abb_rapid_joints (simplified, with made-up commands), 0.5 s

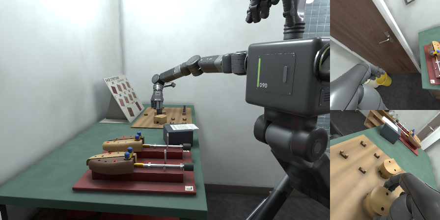R joints 85 84 -124 33 156 -90 -129, 244 -695 42, 1 0 -100, 42 91 1, 54, tips 15 12 125, 23 81 125, 6 81 125, -10 40 64, -21 39 57. L joints 135 56 -80 117 98 -105 67, 356 222 446, 0 0 -100, -100 -10 0, 96, tips 15 12 123, 21 -106 124, 4 -106 125, -13 -107 122, -28 -104 102. Torso joints 298. Base. Camera 736 569 361, -38 -90 -22, -92 39 0
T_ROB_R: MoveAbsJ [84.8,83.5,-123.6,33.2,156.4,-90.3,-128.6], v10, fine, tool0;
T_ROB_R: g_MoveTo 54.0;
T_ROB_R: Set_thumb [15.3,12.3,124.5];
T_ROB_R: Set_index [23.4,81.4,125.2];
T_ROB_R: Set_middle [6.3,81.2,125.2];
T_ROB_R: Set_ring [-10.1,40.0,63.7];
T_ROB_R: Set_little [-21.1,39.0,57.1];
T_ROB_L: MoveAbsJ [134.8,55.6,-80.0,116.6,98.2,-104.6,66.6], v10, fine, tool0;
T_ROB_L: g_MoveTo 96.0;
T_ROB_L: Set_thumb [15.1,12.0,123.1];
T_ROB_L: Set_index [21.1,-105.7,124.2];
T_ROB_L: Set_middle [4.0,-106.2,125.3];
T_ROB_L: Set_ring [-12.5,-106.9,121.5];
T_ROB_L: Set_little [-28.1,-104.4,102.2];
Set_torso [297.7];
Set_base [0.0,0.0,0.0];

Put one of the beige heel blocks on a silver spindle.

T_ROB_R: MoveAbsJ [86.9,84.4,-122.8,34.3,153.8,-90.7,-127.2], v20, fine, tool0;
T_ROB_R: g_MoveTo 39.0;
T_ROB_R: Set_thumb [16.3,36.4,120.5];
T_ROB_R: Set_index [22.4,69.4,124.2];
T_ROB_R: Set_middle [6.3,68.2,122.2];
T_ROB_R: Set_ring [-10.0,41.0,58.2];
T_ROB_R: Set_little [-20.8,39.8,52.8];
T_ROB_L: MoveAbsJ [134.7,55.6,-80.0,116.6,98.2,-104.6,66.6], v10, fine, tool0;
Set_base [0.0,-0.1,0.0];
